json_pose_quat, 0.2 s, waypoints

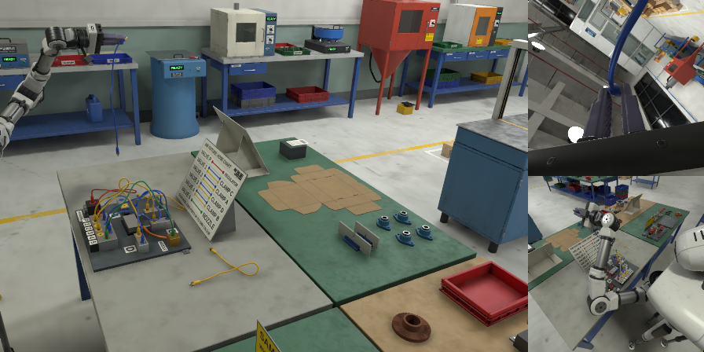R 741 132 709, 99 16 -5, -14 63 -76, 13. Base. Camera 574 -1713 1003, 36 83 -43, 93 -37 5
{"arm": {"position": [0.741, 0.132, 0.709], "rotation": [0.646, -0.358, 0.630, -0.240], "gripper": 0.013}, "base": [0.000, 0.000, 0.000]}

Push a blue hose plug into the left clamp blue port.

{"arm": {"position": [0.742, 0.131, 0.709], "rotation": [0.645, -0.358, 0.630, -0.240], "gripper": 0.000}, "base": [-0.001, 0.004, -0.001]}
